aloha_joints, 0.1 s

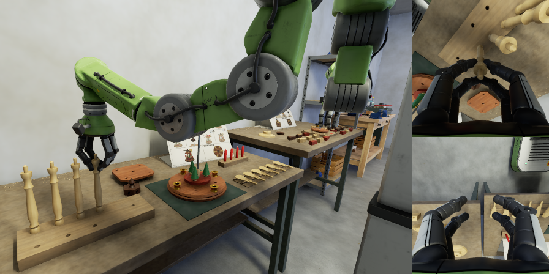R joints 70 -1 81 35 113 156 -46, 242 -630 1020, 0 0 -100, 0 100 0, 46, tips 18 -31 147, 18 31 146, -18 31 146, -18 -31 146. L joints 19 6 51 55 122 146 -33, 529 351 931, 0 0 -100, 71 70 0, 8, tips 18 11 146, 18 -12 145, -18 -5 143, -18 6 143. Torso joints 748. Base. Camera -99 512 1160, 71 -66 -22, -67 -74 5
[0.333, 0.102, 0.885, 0.962, 2.121, 2.547, -0.578, 0.06, 0.018, 0.011, 0.146, 0.018, -0.012, 0.145, -0.018, -0.005, 0.143, -0.018, 0.006, 0.143, 1.217, -0.011, 1.411, 0.617, 1.978, 2.717, -0.809, 0.37, 0.018, -0.031, 0.147, 0.018, 0.031, 0.146, -0.018, 0.031, 0.146, -0.018, -0.031, 0.146, 0.748, 0.000, 0.000, 0.000]

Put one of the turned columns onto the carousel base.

[0.332, 0.100, 0.896, 0.957, 2.113, 2.556, -0.585, 0.00, 0.018, 0.001, 0.141, 0.018, 0.005, 0.137, -0.018, 0.005, 0.138, -0.018, -0.004, 0.138, 1.217, -0.010, 1.411, 0.617, 1.978, 2.717, -0.809, 0.37, 0.018, -0.032, 0.147, 0.018, 0.031, 0.146, -0.018, 0.031, 0.146, -0.018, -0.031, 0.146, 0.748, 0.000, 0.000, 0.000]
